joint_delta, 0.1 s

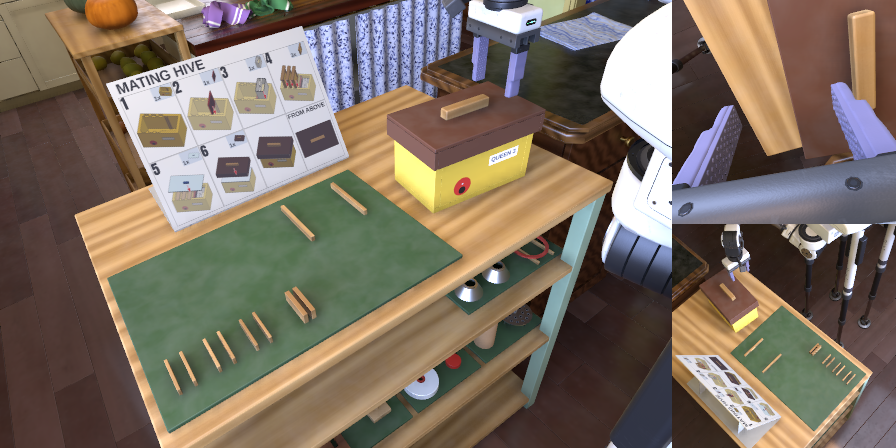R joints 72 110 -60 112 -59 109 -40, 609 -69 246, 0 0 -100, 100 0 0, 70. Torso joints 580. Base. Camera 39 479 594, 71 -29 -64, -45 -89 -9

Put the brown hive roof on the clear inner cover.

done
